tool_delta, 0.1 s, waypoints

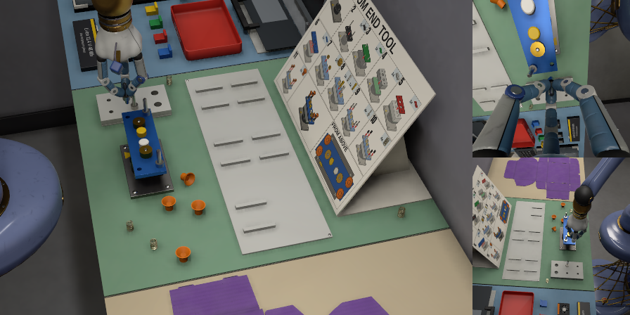R -219 958 1209, 1 100 0, -90 1 43, 4, tips 0 -10 146, 9 5 147, -8 4 147. Base. Camera 1092, 0 69 73, 100 0 0

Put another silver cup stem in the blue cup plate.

R513492502500502498496t500505497i493495496m507496496 B500500500
